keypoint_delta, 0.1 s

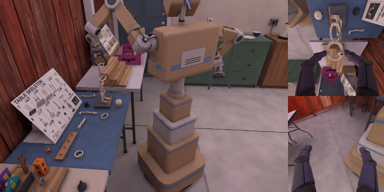R 575 718 1282, -16 51 -85, -91 26 33, 126, tips 0 -74 146, 0 74 147. L -325 536 1315, 2 94 35, -100 1 3, 43, tips 0 29 146, 0 -31 146. Base. Camera 881, 0 53 85, 100 1 0

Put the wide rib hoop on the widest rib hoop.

R500500500500500500500500500i500500500 L500504500516500499486500500t500482494i500527492 B500500500
